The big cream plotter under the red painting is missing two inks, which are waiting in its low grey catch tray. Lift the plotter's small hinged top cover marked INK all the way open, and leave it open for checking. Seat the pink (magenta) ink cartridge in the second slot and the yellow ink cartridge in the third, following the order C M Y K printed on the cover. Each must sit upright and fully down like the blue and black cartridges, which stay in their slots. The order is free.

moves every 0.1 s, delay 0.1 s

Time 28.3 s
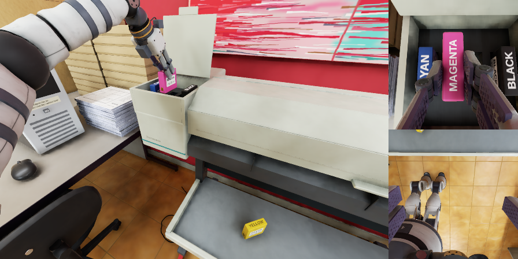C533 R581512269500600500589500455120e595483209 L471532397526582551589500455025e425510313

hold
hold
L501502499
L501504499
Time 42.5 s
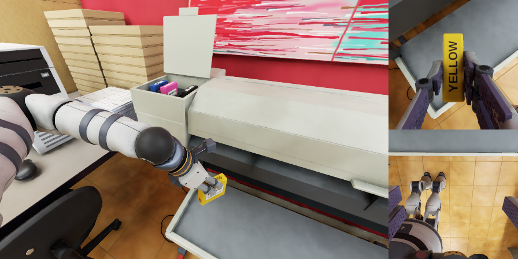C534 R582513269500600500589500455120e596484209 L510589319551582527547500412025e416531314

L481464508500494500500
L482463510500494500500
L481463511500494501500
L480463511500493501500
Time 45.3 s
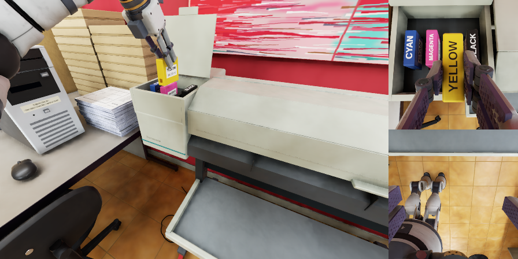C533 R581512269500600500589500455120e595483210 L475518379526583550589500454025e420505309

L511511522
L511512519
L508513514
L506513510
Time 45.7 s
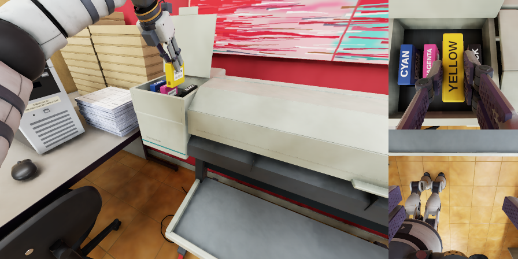C533 R581512269500600500589500455120e595483210 L480523388526582551589500455025e427506312

L504514507
L502514505
L501514503
L501513502
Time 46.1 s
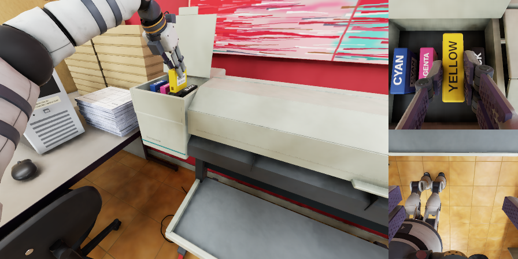C533 R581512269500600500589500455120e595484210 L482528391526582551589500455025e428508313

L501511502
L500509502
L499505501
hold
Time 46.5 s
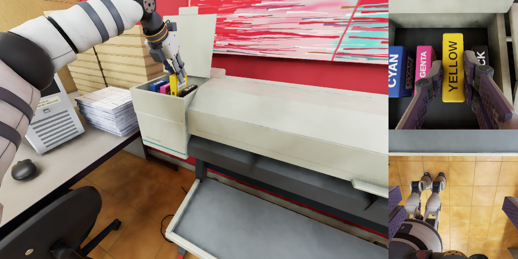C533 R581512269500600500589500455120e595484210 L482534392526582551589500455025e427510314

hold
hold
L500502501
L501504501
L500506501
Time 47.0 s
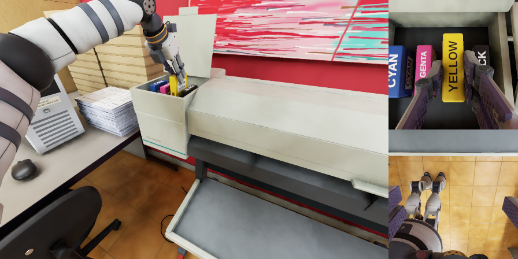C533 R581512269500600500589500455120e595484210 L482534392526582551589500455025e427511314

L500507500
L500509499
L500509499
L500509500
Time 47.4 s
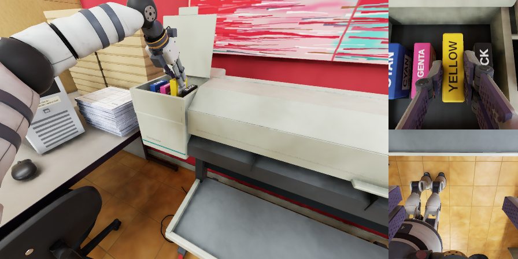C533 R581512269500600500589500455120e595484210 L482537392526582551589500455025e426512314

L500509500
L500508500
L500508500
L500508500
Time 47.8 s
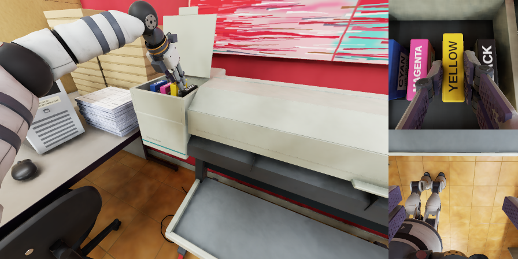C533 R581512269500600500589500455120e595484210 L482541392526582551589500455025e424514314

L500508500
L500506500
L500504500
L500503500e500506502
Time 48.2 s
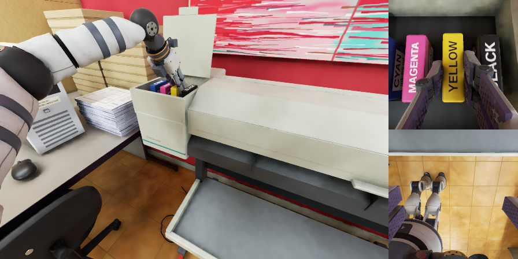C533 R581512269500600500589500455120e595484210 L482544392526582551589500455025e424515314

L500503500e500506502
L500503500e500502501
L500503500
hold
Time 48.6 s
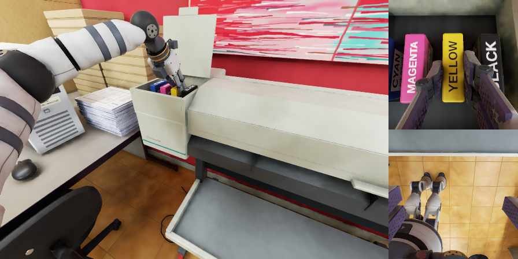C533 R581512269500600500589500455120e595483209 L482545392526582551589500455025e423516315

hold
hold
L500503500500500501514
L500503500500500501509
hold
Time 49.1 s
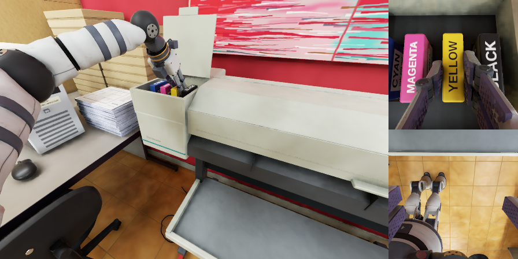C533 R581512269500600500589500455120e595484210 L482545392526582552589500455025e423516315

hold
hold
hold
hold
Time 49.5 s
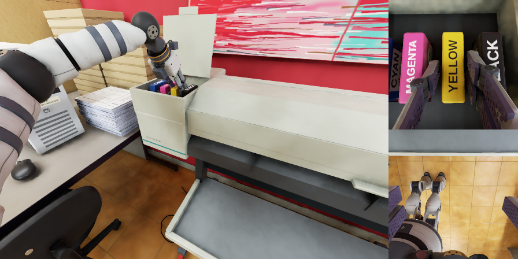C533 R581512269500600500589500455120e595483210 L482546392526582551589500455034e423516315

L499498500
L499494500
L500491499
L500487498
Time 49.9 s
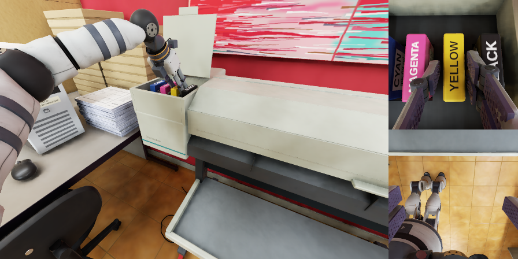C533 R581512269500600500589500455120e595483210 L482544392526582552589500455034e423516315

L500482497
L498477494
L496474490
L492473485500500500519
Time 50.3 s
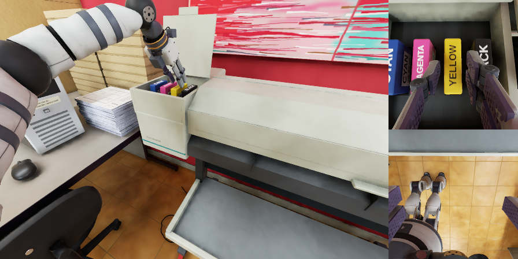C533 R581512269500600500589500455120e595483210 L482537391526582551589500455034e424513314

L490474480
L489477474499501500540
L489480469499501500540
L489483467499501500540
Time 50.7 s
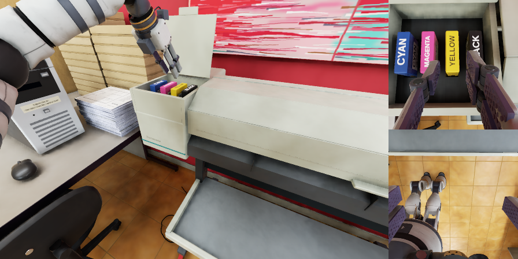C533 R581512269500600500589500455120e595484210 L477525381526582551589500454040e419509311

L490485466499502500540
L491488465499502500537
L493490463499502500500
L494492465499503501535
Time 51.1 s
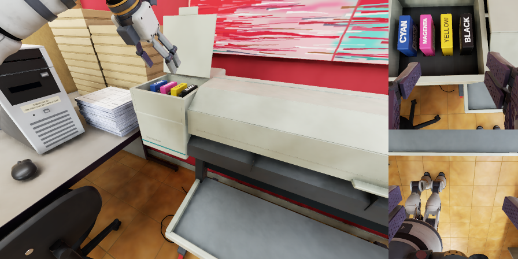C533 R581512269500600500589500455120e595484210 L473519366528581551588500453094e411508306

L495495468
L496498474499502500500
L497499480499502500500
L498501487
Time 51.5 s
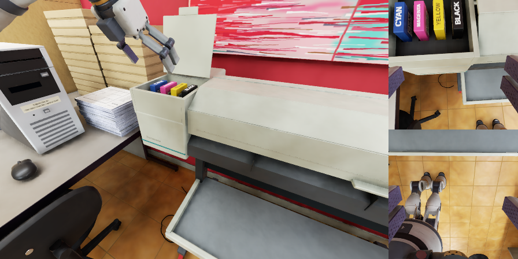C533 R581512269500600500589500455120e595484210 L471517354529581551587501450118e405509302

hold
hold
L500500500
hold
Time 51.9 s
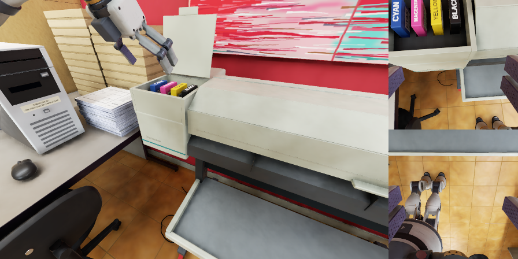C533 R581512269500600500589500455120e595484210 L471517352529582550586500449118e404509301

hold
hold
hold
hold
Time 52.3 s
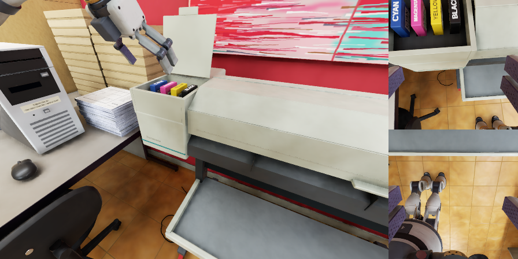C533 R581512269500600500589500455120e595484210 L471517352529582550586500449118e404509301

hold
hold
hold
hold
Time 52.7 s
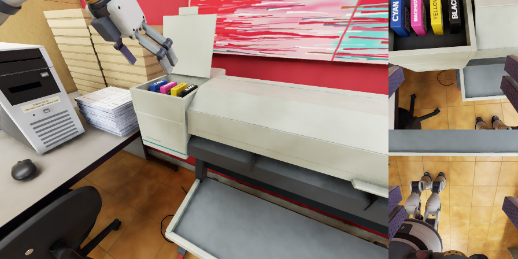C533 R581512269500600500589500455120e595484210 L471517352529582550586500449118e404509301

hold
hold
hold
hold
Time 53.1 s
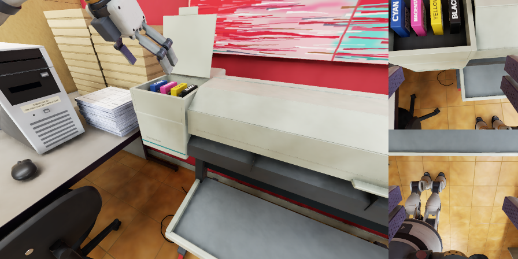C533 R581512269500600500589500455120e595484210 L471517352529582550586500449118e404509301

done
